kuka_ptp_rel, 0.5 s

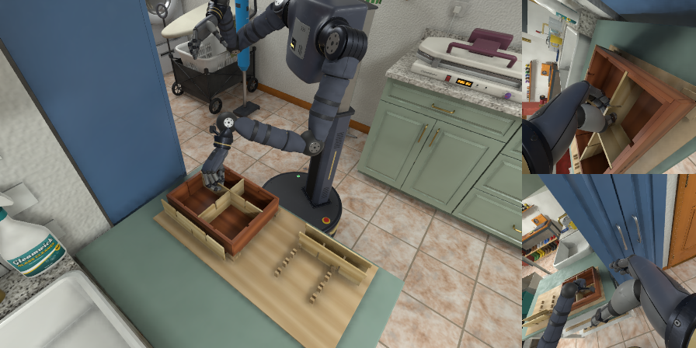R joints 41 36 -20 133 -115 81 -95, 449 -59 405, -8 84 -53, 99 1 -13, 96, tips 15 -12 123, 21 106 124, 4 106 125, -13 107 122, -28 104 102. L joints 17 14 -15 99 -19 -93 20, 530 309 73, -19 37 -91, -94 -34 6, 2, tips 18 -42 123, 21 -60 124, 4 -57 122, -10 -40 66, -21 -39 60. Torso joints 790. Base. Camera 630 998 809, -25 -67 -70, -94 33 1

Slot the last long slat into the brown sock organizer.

L: PTP_REL {A1 3.39, A2 0.32, A3 3.72, A4 5.19, A5 3.82, A6 -6.05, A7 -3.96}
L: GRIP(13.9)
L: SET_thumb({thumb_x -1.6, thumb_y 9.5, thumb_z 1.1})
L: SET_index({index_x 1.5, index_y -2.9, index_z 1.2})
L: SET_middle({middle_x 1.4, middle_y -4.2, middle_z 2.3})
